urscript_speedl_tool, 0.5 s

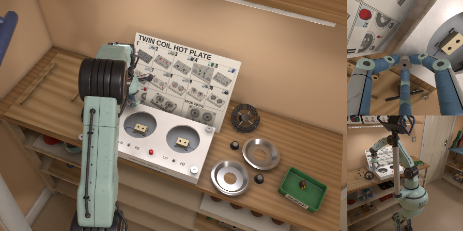R -134 952 771, 0 100 1, -23 1 -97, 21, tips 0 -19 146, 16 8 145, -16 9 146. Base. Camera 1030, 4 80 60, 100 -5 0

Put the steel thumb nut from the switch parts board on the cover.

speedl(in_tool([-0.001, 0.000, 0.004, 0.00, 0.00, 0.03]), a=5)
rq_move(243)
set_thumb([0.000, 0.000, -0.002])
set_index([0.002, 0.000, 0.002])
set_middle([0.000, 0.000, 0.000])
set_base([0.000, 0.000, 0.000])
